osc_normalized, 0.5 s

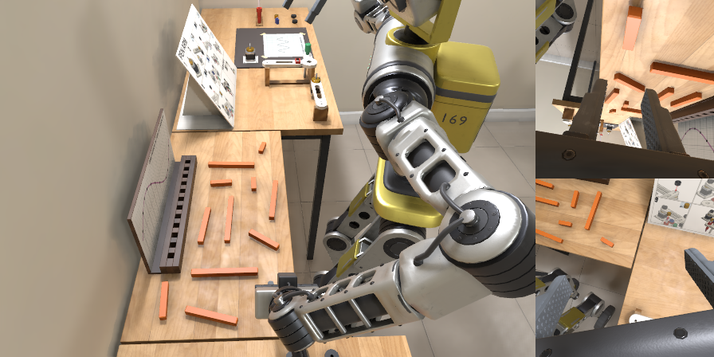R 335 -279 377, 41 41 -82, 71 -70 1, 110. L 187 392 94, 25 -65 -72, 95 32 3, 34. Base. Camera 101 781 769, 21 -69 -69, -96 -29 0

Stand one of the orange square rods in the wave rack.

[0.000, 0.000, 0.000, 0.000, 0.000, 0.000, -1.00, -0.009, 0.017, -0.207, -0.043, 0.023, 0.098, 0.37, 0.000, 0.000, 0.000]
